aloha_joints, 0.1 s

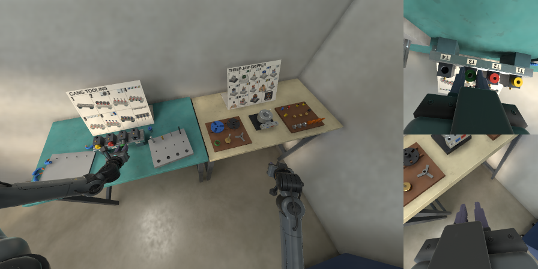R joints -3 12 -3 112 -2 -72 9, 531 -294 984, 61 -11 -79, -4 -99 11, 20. L joints 50 80 -115 104 40 -46 -86, 430 554 948, 75 42 -50, -49 87 0, 27. Torso joints 557. Base. Head 15 60. Camera 225 17 1674, 49 13 -86, 26 -97 0
[0.865, 1.396, -2.010, 1.813, 0.693, -0.806, -1.509, 0.29, -0.050, 0.203, -0.054, 1.953, -0.030, -1.251, 0.166, 0.22, 0.557, 0.000, 0.000, 0.000, 0.260, 1.039]

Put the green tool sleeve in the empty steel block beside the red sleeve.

[0.869, 1.394, -2.002, 1.800, 0.673, -0.800, -1.495, 0.00, -0.049, 0.203, -0.055, 1.952, -0.030, -1.251, 0.166, 0.22, 0.557, 0.000, 0.000, 0.000, 0.259, 1.039]
